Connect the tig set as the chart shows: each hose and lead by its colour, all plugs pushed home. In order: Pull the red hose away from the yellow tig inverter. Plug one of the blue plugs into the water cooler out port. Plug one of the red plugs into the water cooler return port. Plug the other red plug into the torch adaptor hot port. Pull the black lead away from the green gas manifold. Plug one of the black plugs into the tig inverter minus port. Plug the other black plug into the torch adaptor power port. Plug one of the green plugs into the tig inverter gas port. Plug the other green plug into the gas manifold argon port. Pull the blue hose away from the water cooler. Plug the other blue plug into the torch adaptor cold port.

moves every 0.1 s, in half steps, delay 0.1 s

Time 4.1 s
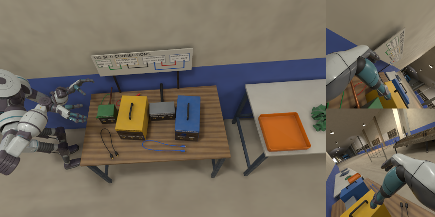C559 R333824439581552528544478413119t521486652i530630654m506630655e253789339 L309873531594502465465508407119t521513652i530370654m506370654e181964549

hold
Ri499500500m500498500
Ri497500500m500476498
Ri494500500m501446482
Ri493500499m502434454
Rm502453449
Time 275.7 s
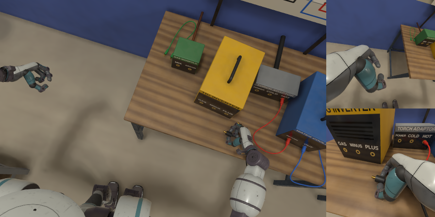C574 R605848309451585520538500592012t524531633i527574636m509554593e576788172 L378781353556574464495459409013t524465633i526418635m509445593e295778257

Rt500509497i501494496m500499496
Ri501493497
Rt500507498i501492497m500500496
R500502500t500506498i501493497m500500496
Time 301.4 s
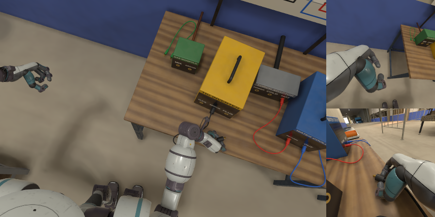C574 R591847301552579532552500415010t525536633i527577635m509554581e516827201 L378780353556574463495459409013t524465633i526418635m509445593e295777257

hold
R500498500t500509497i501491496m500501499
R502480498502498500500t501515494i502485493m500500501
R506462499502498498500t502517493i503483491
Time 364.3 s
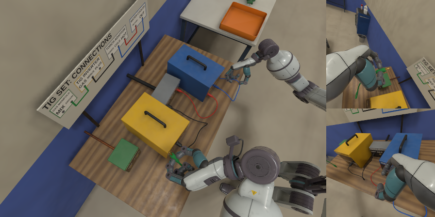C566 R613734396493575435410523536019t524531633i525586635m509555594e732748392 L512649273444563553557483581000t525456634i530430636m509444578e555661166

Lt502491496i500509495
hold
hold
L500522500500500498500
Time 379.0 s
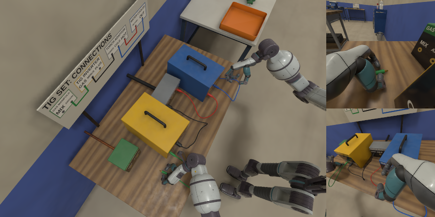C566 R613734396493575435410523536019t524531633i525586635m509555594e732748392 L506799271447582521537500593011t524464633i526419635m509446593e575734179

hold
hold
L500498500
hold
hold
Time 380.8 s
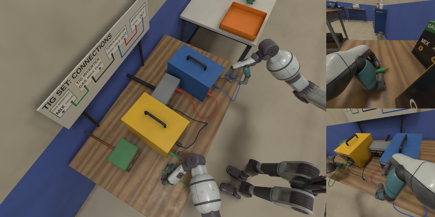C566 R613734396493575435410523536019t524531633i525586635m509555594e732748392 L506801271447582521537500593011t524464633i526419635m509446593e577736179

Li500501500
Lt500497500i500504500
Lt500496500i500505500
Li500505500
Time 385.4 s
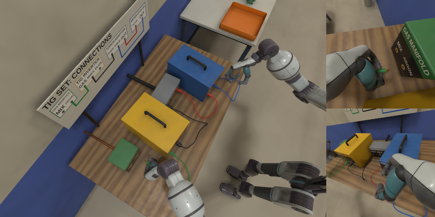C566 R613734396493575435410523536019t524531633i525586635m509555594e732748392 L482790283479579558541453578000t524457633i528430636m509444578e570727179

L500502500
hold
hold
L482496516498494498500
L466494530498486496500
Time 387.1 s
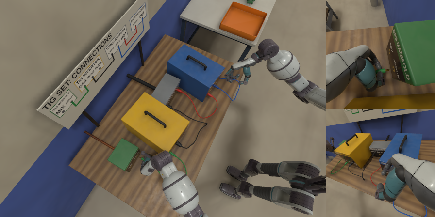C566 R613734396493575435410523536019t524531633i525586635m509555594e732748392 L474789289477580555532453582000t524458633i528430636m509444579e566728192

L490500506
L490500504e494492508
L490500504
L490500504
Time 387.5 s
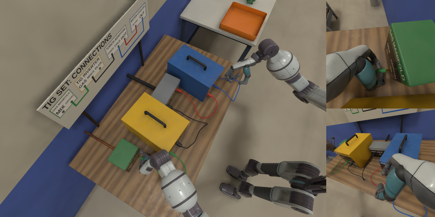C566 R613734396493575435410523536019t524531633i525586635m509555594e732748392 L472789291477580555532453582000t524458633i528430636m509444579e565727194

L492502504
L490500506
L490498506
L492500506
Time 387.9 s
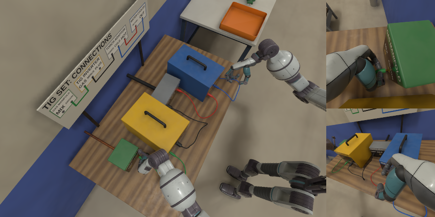C566 R613734396493575435410523536019t524531633i525586635m509555594e732748392 L470789291477580555532453582000t524457633i528430636m509444579e564727196

L490500506t503488494i502511494
Lt503486493i502513493
Lt504484492i503515492
Lt504482491i503516491
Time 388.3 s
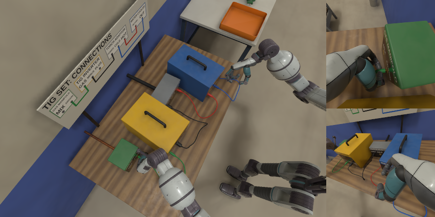C566 R613734396493575435410523536019t524531633i525586635m509555594e732748392 L469789292477580555532453582000t524457633i527430635m509444579e564727198

Lt504480490i501519489
L500500500t504479488i497520487
L502502500
Lt506480489i502520487
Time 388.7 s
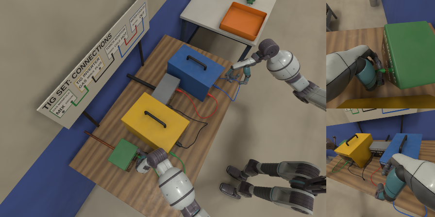C566 R613734396493576435410523536019t524531633i525586635m509555594e732748392 L469789292476580555532453582000t523456633i529429636m509444579e564726198

hold
hold
hold
L502500498
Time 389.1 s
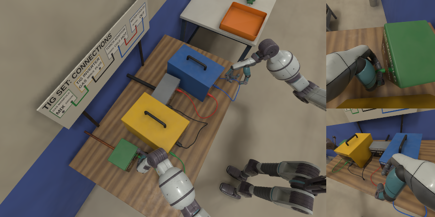C566 R613734396493575435410523536019t524531633i525586635m509555594e732748392 L469789293477580555533453582000t524457633i527430636m509444579e564727198

L498500500
L496500502
L492498502
L490500504
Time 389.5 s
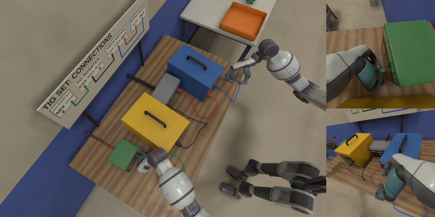C566 R613734396493575435410523536019t524531633i525586635m509555594e732748392 L469789293477580555533453582000t524457633i527430636m509444579e564727198

L488500504
L486500506
L484500506
L484500508
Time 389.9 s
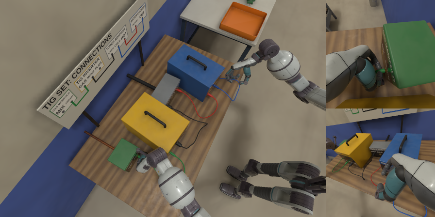C566 R613734396493575435410523536019t524531633i525586635m509555594e732748392 L468789293477580555533453582000t523456633i527429636m509444579e564727199

hold
hold
hold
hold
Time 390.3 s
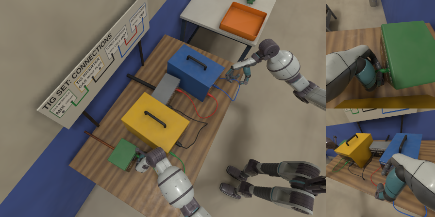C566 R613734396493576435410523536019t524531633i525586635m509555594e732748392 L467789293476580555533453582000t522456633i527429636m509444579e564726200

L496500504
L498500502
L502500500
L504500498
hold
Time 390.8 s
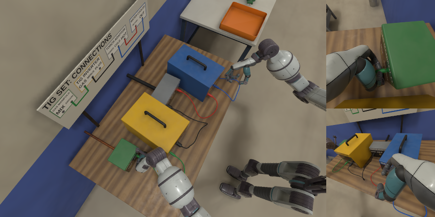C566 R613734396493575435410523536019t524531633i525586635m509555594e732748392 L467789293476580555533453582000t523456633i527429636m509444579e564727199

hold
Lt505484492i503515491
Lt502495498i501505498
Lt499500500i499500500
Lt499501500i499499500
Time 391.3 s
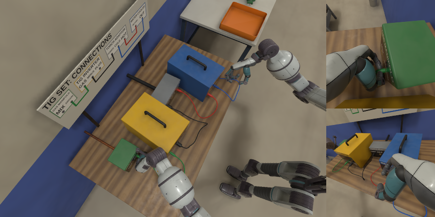C566 R613734396493575435410523536019t524531633i525586635m509555594e732748392 L468789293477580555533453582000t524457633i529429637m509444579e564727199

Li499499500
Lt500501499
Lt500503499i499497499
Lt500507500i499492499m500501504
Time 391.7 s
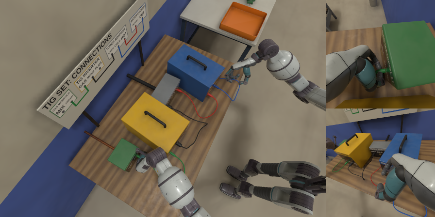C566 R613734396493575435410523536019t524531633i525586635m509555594e732748392 L468789293477580555532453582003t523459633i527427637m509444579e564727199

Lt501508500i499489498m500500507
Lt501504500i499494499m500500507
Lt501500500i500499500m500500507
Lm500501506
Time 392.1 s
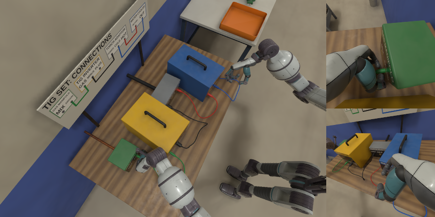C566 R613734396493575435410523536019t524531633i525586635m509555594e732748392 L468789293477580555532453582014t524466633i526418635m509445586e564727199

Lt500499500m500501505
Lm500500503
hold
Lm500500501
hold
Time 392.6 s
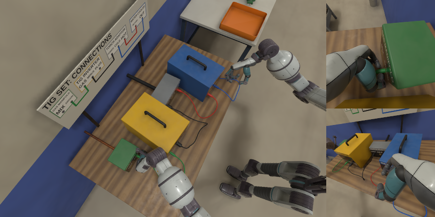C566 R613734396493575435410523536019t524531633i525586635m509555594e732748392 L468789293477580555532453582012t524464633i526419635m509445592e564727199

Rt500502500i500498500 L502496498
Rt501505500i501495500 L512482484
R502500500 L522462468500502500500
R508502502502506500500t500503500i500495500 L526436458500508498500
R514506506504512502500i500497500 L526416460502516496500e497464430
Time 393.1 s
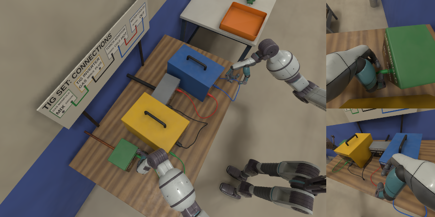C566 R613734396493575435410523536013t524534633i526582635m509555594e732748392 L470785290477580555533453582011t524464633i526419635m509446593e564726194

R520510512506518502500t500501500 L522402466502524494500e491452434
R526514514508522500500t500502500i500499500 L518398474502530492500e490450446
R528516516508524500500t500500499i500498499m500500499 L514394480502536490500e488450458
R530516518508524502500t500503498i501495498m500500497 L510392484502538490500e486448466
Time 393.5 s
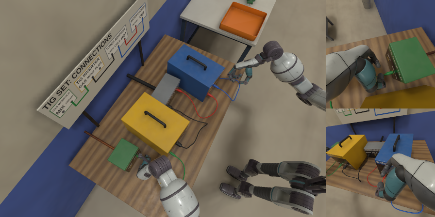C566 R616736398485578439415521548010t524536633i526579635m509555594e739750388 L475766283488580558543451576011t524464633i526419635m509446593e563718181

R532518520508526500500t500501500i500500501m500499500 L512398484502538488500
R532520524510528500500t500502500i500499500m500499500 L516398484502538490500
R534522530510528500500t500500501i500502501m500500501 L524402484502538492500
R536526538510530500500 L534412484502538492500
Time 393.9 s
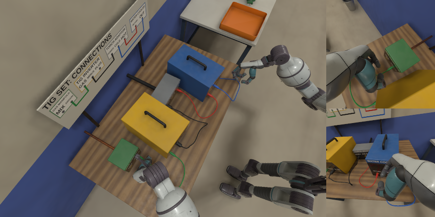C566 R622740403473581448426517565007t524538633i526577635m509554593e748753381 L479744280509580560558447562011t524464633i526419635m509446593e561708175

R540530550510532498500 L550420484502538492500
R543534558510532498500 L564430485502538494500e504468460
R545542568508532498500 L582448485504536496500
R543546576508532498500 L594464485504536498500
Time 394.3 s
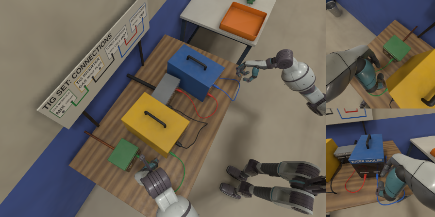C566 R630746414463584461442512581007t524538633i527578635m509554593e756756372 L490728276527578556570444544011t524464633i526419635m509446593e561701168

R535552578508532498500 L596478483506536500500
R525556576510532498500 L592490481508538502500
R513562570508528498500 L584506479508538504500
R501564562508524500500 L576514477510536504500
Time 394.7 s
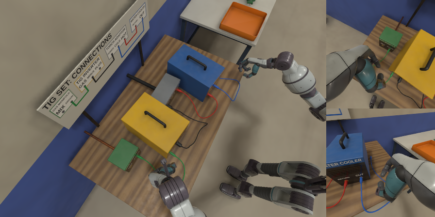C566 R638757431456586474462508592008t524538633i527578635m509554593e758760364 L510722272540577550580444523011t524464633i526419635m509446593e567699156

R490566552508520500500 L566522477510536506500
R484566546508518500500 L558528477512536506500
R480560540506516502500 L550530478512532506500
R480552534506514502500 L542530480512528504500e536480452
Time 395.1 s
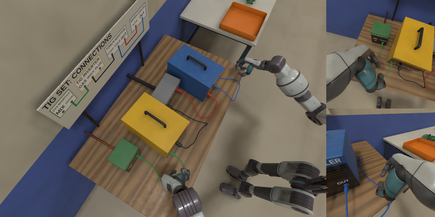C566 R636770443453587485476504597008t524538633i527578635m509554593e754764359 L525726267548576544585448497011t524464633i526419635m509446593e575697143

R482544526506510500500 L536522484510524504500
R486536522504508500500 L528518486508518502500
R490528516504506500500 L520516490506512502500
R492516510502504500500 L512508494504508500500
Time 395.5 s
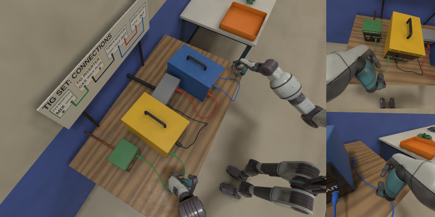C566 R633780449451587491484501599008t524538633i527578635m509554593e748767356 L533732264553575540585451479011t524464633i526419635m509446593e582694135

R496508504502504500500 L504502498502504500500
hold
L500502500
hold
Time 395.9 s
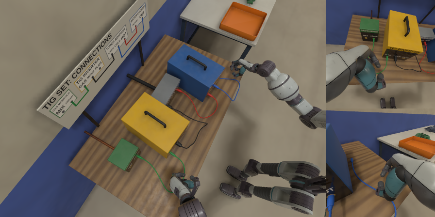C566 R632782451451587493487500599008t524538633i527578635m509554593e746769355 L535733263554575539584452475011t524464633i526419635m509446593e583693133

hold
R480512498
R462526496
R452534494
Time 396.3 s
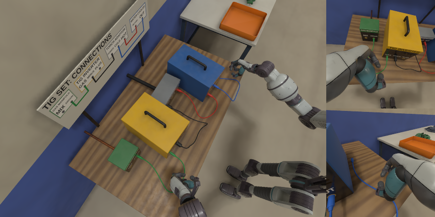C566 R630783450451587493486500599008t524538633i527578635m509554593e745769355 L535733263554575539584452475011t524464633i526419635m509446593e583693133

R452536494
R456532494
R460528494500498502500
R468526496
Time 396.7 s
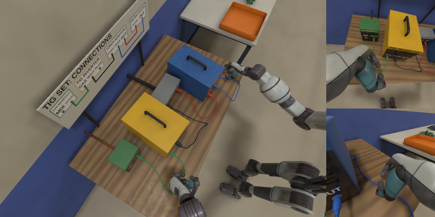C566 R620790449451587493486500599008t524538633i527578635m509554593e737771354 L535733263554575539584452475011t524464633i526419635m509446593e583693133

R476522498
R486520498
R492522498
R496524498
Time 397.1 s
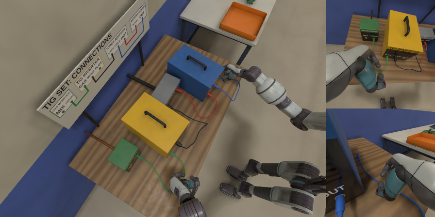C566 R615795449450586493485500599008t524538633i527578635m509554593e733772353 L535733263554575539584452475011t524464633i526419635m509446593e583693133

R498520500
R500514500
hold
hold
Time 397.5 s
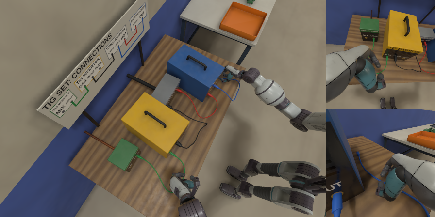C566 R615799448450586493485500599008t524538633i527578635m509554593e733773352 L535733263554575539584452475011t524464633i526419635m509446593e583693133

hold
R500502500
R500506500
R500510500
R500512500
R500510500500502500500
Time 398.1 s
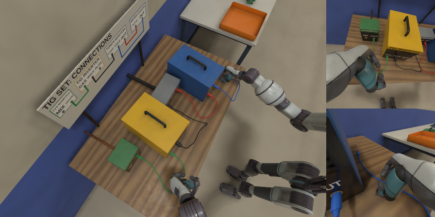C566 R615800448450586493486500599008t524538633i527578635m509554593e732773352 L535733263554575539584452475011t524464633i526419635m509446593e583693133

R500510500
R500500500500500500500
hold
hold
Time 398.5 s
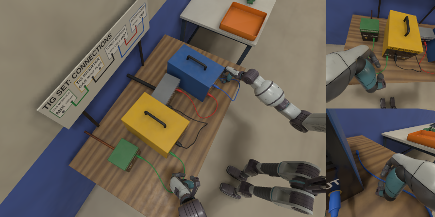C566 R615801448450586493486500599007t525538633i527578635m509554593e732773351 L535733263554575539584452475011t524464633i526419635m509446593e583693133

hold
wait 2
Rt500501500i500499500
Rt500504500i500496500
Rt500505500i500495500
